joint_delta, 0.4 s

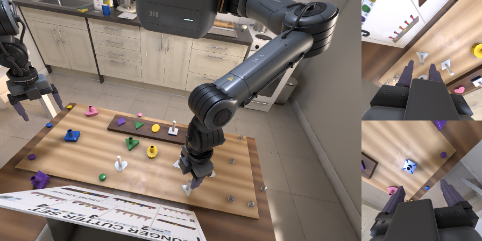R joints 102 61 -120 106 -69 0 84, 441 -370 157, 0 0 -100, 77 -64 0, 94. L joints 91 24 -118 79 -63 6 93, 545 178 101, 0 0 -100, -80 -59 0, 42. Torso joints 617. Base. Camera 828 133 604, -73 -4 -69, -16 98 11

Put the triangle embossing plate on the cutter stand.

R500501500500500500500500 L492499498498507494500500 B500500500
